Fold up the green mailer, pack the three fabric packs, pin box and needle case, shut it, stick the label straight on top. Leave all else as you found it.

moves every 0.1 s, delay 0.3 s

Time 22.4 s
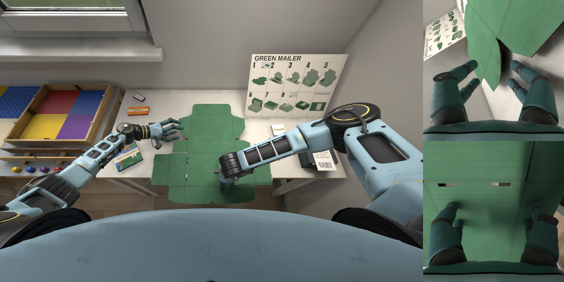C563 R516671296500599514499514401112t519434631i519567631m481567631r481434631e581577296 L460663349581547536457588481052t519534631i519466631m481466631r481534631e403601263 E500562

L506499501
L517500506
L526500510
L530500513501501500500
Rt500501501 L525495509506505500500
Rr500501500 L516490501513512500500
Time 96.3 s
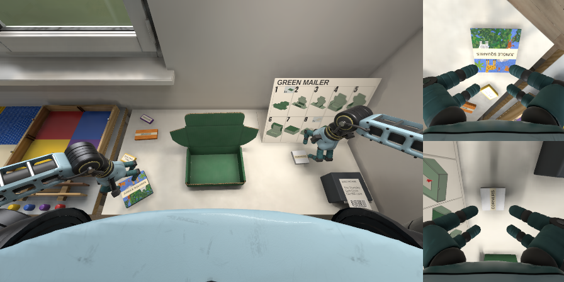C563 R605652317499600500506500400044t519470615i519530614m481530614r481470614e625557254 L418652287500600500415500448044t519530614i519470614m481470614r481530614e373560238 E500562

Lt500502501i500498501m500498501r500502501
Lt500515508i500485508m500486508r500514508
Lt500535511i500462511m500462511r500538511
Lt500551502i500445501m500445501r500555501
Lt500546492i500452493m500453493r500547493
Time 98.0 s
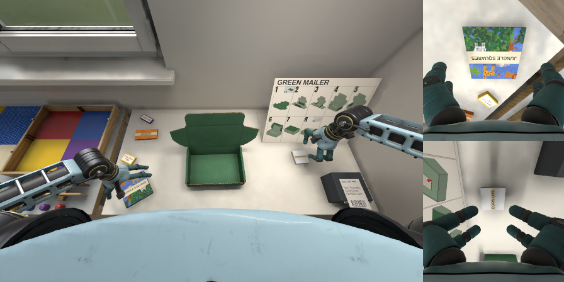C562 R605651317499600500506500400044t519470615i519530614m481530614r481470614e625557254 L417663287500600500414500448112t518581622i519420623m481419623r481580622e376573233 E500562

L501520498m500502501
hold
hold
L500501500
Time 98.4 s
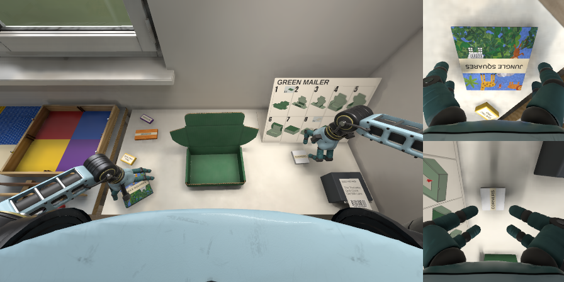C562 R605651317499600500506500400044t519470615i519530614m481530614r481470614e625557254 L417671287500600500414500448112t518578624i519422624m481421623r481578623e380581231 E500562

hold
hold
Lt500498501i500503502m500501501r500498501
Lt500488507i500513507m500511507r500489507
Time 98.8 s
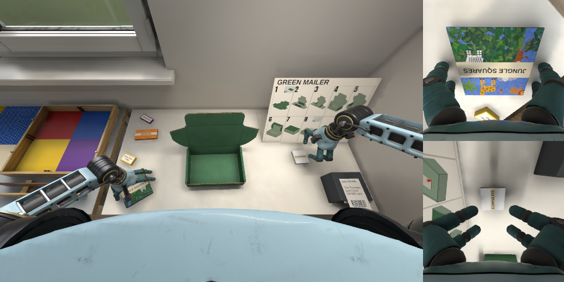C562 R605651317499600500506500400044t519470615i519530614m481530614r481470614e625557254 L418673287500600500414500448112t518578624i519422624m481422624r481578623e381582230 E500562

hold
Lt500489506i500512506m500512506r500489506
Lt500489503i500511503m500513503r500488503
Lt500489502i500511502r500489502
Lt500490504i500515506m500516506r500484506
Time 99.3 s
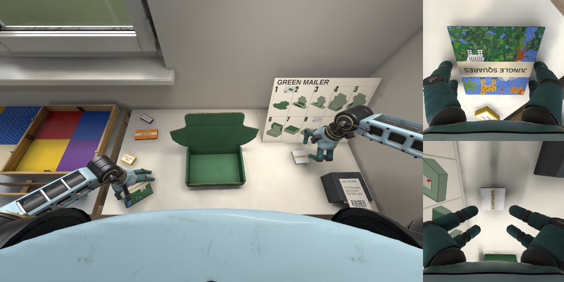C562 R605652317499600500506500400044t519470615i519530614m481530614r481470614e625557254 L418672287500600501414500448112t518571629i519429628m481429628r481571628e380582231 E500562

Lt500472505i500541506m500542505r500459505
Lt500462504i500555502m500556501r500445501
L498505498m500555499r500446499
Li500554500r500446499
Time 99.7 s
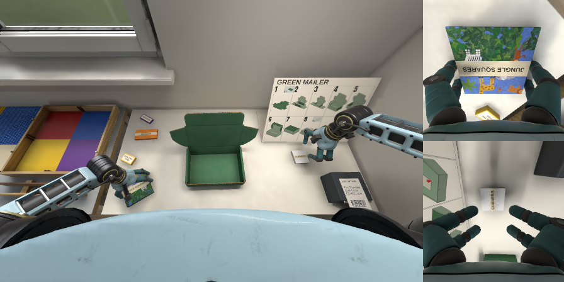C562 R604652317499600500506500400044t519470615i519530614m481530614r481470614e625557254 L418672288500600501414500448112t518564630i519435630m481436630r481564631e380582231 E500562

L498501499t500466503i500552501m500553500r500448500
L499490499t500467503i500551501m500552500r500450500
L499475499
L499458499t500468503i500550501m500551500r500451500e487471502
L503450499500501500500i500549502m500550501e491477495
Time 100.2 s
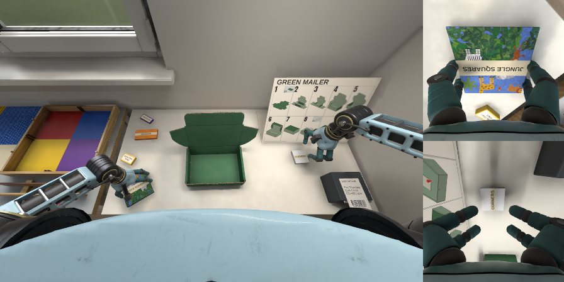C562 R604652317499600500506500400044t519470615i519530614m481530614r481470614e625557254 L417671287500600500414500448109t518562631i519436631m481437631r481562631e379581231 E500562

L514454501500502500500t500469503r500452501e498493495
L528462505499505500500e504511504
L546472511499508500500i500548502m500549501r500453501e515537516
L561478516499511500500
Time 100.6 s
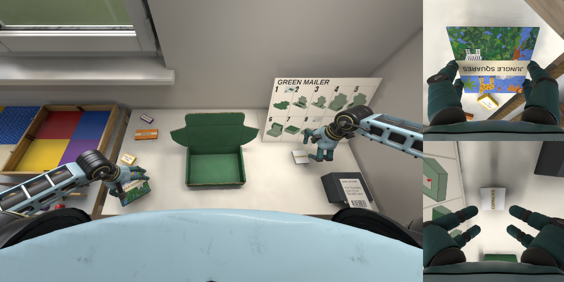C563 R605651317499600500506500400044t519470615i519530614m481530614r481470614e625557254 L418658287500600501414500449109t519562631i519436631m481437631r481562631e377573230 E500562

L574481518500513499500
L580483519500514499500e548562547
L581487518501515499500e554552552
L580493519501515499500
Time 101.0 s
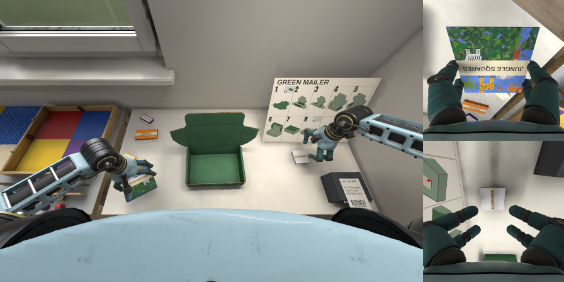C562 R605651317499600500506500400044t519470615i519530614m481530614r481470614e625557254 L434649291499600500410499457109t519561631i519436631m481437631r481562631e385589237 E500562

L580499519500515499500
L581502520500515499500
L582504521500515499500t500470503i500547502m500548501r500455501
L580505522501514499500e562502547
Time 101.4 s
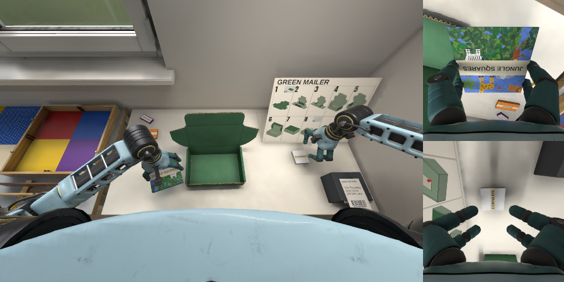C563 R605651317499600500506500400044t519470615i519530614m481530614r481470614e625557254 L462645297499600500404499473109t519561631i519436631m481437631r481562631e405606255 E500562

L571510520501512499500e554495540
L556517517501510498500
L536530510
L519540504500503498500
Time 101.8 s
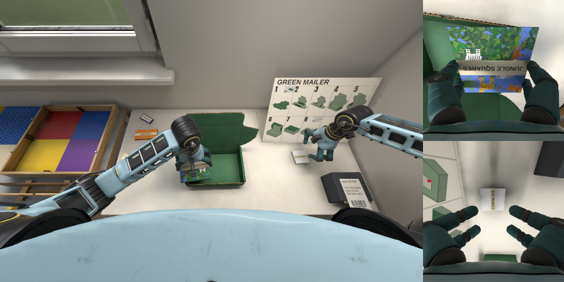C563 R604651317499600500506500400044t519470615i519530614m481530614r481470614e625557254 L490647304499600499400499491109t519561631i519436631m481437631r481562631e427608271 E500562

L506546501500501498500t500471503i500546502m500547501r500456501
L500545500
L497538501
L497528500
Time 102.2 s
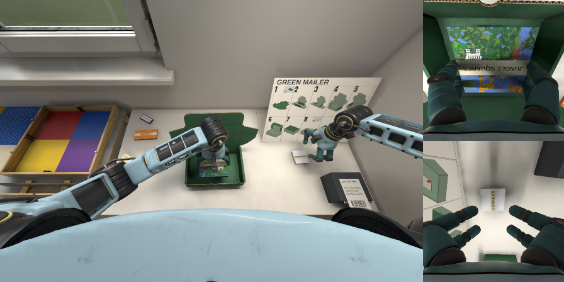C563 R604652317499600500506500400044t519470615i519530614m481530614r481470614e624557253 L503657308499600499400499498109t519561631i519436631m481437631r481562631e436608273 E500562

L497516499
L498507499
Li500545503m500546502r500457502
hold
